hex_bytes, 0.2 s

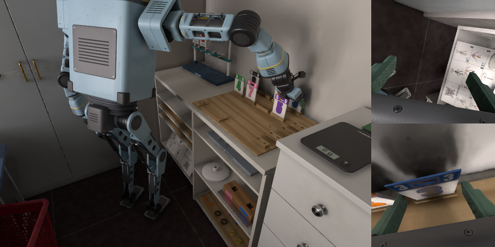R 521 583 1068, 56 77 31, 49 -1 -87, 85. L -533 994 1411, 45 80 39, 72 -58 37, 110. Base. Camera 1435, -1 55 84, 100 3 0

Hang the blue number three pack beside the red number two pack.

8008008008008008003A5800800800800800800000800800800
